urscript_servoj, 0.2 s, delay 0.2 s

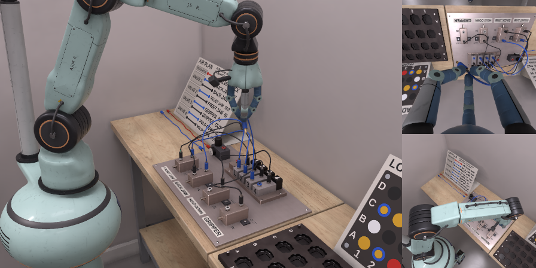R joints 42 14 90 10 73 -95, 380 -296 340, 7 9 -99, 64 76 11, 8, tips 0 -16 147, 9 5 148, -9 4 147. Torso joints 318. Camera -279 -1015 755, 53 73 -44, 81 -59 -2
servoj([0.7415, 0.2417, 1.5726, 0.1703, 1.2819, -1.6595])
rq_move(241)
set_thumb([0.000, -0.016, 0.147])
set_index([0.009, 0.005, 0.148])
set_middle([-0.009, 0.004, 0.147])
set_torso([0.318])

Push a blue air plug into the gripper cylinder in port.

servoj([0.8310, 0.2352, 1.7013, 0.3038, 1.1818, -1.7615])
rq_move(246)
set_thumb([0.000, -0.015, 0.147])
set_index([0.007, 0.004, 0.147])
set_middle([-0.007, 0.004, 0.146])
